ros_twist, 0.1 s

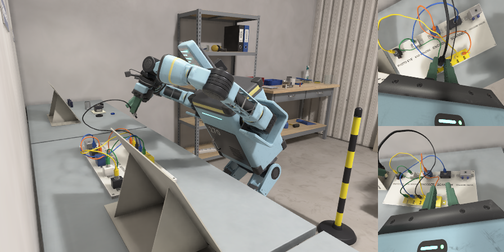R 526 -230 1092, 81 21 -55, 26 -97 0, 24. L 575 -34 1112, 38 -20 -90, -62 -78 -9, 16. Base. Camera 961 1062 1354, -50 -82 -27, -85 52 1

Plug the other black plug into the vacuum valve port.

right_twist: {linear: {x: 0.000, y: 0.000, z: 0.000}, angular: {x: 0.00, y: 0.00, z: 0.00}}
right_gripper: {position: 0.024}
left_twist: {linear: {x: 0.000, y: 0.000, z: 0.000}, angular: {x: 0.00, y: 0.00, z: 0.00}}
left_gripper: {position: 0.000}
cmd_vel: {linear: {x: 0.068, y: -0.171}, angular: {z: -0.01}}
